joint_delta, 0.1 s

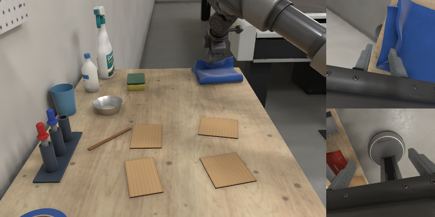R joints 157 -2 -123 109 -31 52 -150, 380 0 183, 0 0 -100, 0 -100 0, 110. L joints -49 135 30 80 -38 9 45, 693 518 67, 57 8 -82, -81 -11 -58, 36. Torso joints 610. Camera -437 686 445, 88 2 -47, 1 -100 -2

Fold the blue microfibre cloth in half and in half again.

L500486488459513531465500
